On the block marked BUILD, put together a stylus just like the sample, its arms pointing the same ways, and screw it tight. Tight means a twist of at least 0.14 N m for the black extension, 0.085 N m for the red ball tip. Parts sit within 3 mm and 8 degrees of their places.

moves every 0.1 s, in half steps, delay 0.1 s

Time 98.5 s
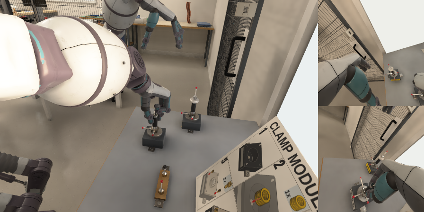C531 R501600385500600500581500559006t522540653i524576656m509556588e442511265 L505544430500600500403500476119t521514652i530370654m506370654e431560501

Rt496497500i504502500
Rt489501500i510499500
Rt484506500i514494500
Rt486509500i512492500
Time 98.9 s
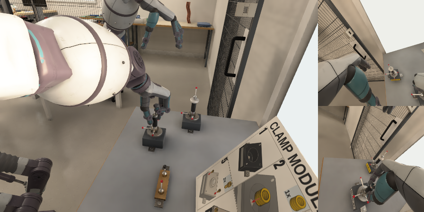C531 R500600385500600500581500559010t515537653i531578656m509556588e442511265 L505544430500600500403500476119t521514652i530370654m506370654e431560501

Rt494509500i505491499
Rt504510499i498490498
Rt509511499i494489497
Rt510506499i495493498
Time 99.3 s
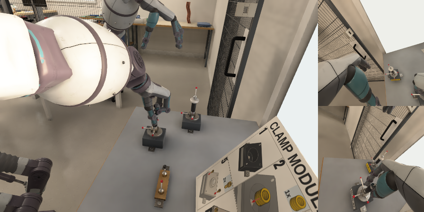C531 R500600385500600500581500559000t507546653i538568655m509556588e442511265 L505544430500600500403500476119t521514652i530370654m506370654e431560501

hold
Rt510505499i496495498
Rt510505499i495495497
Rt511506498i494495497
